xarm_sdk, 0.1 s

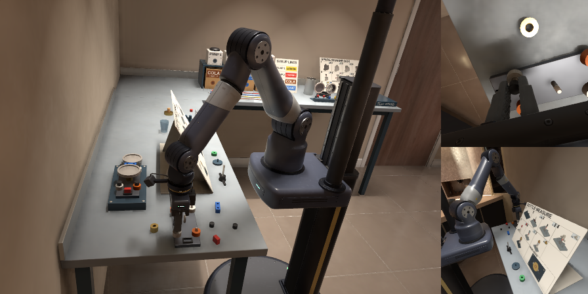R 463 229 51, 0 0 -100, 0 -100 0, 15. Base. Camera 554 989 676, -22 -88 -43, -98 19 11
arm.set_servo_cartesian([463.5, 229.5, 51.4, -180.0, 0.0, 0.2])
arm.set_gripper_position(115)
base.move(0.0, 0.0, 0.0)

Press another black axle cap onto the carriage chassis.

arm.set_servo_cartesian([463.1, 228.7, 49.7, -179.9, -0.1, 0.2])
arm.set_gripper_position(0)
base.move(0.1, -0.1, 0.0)
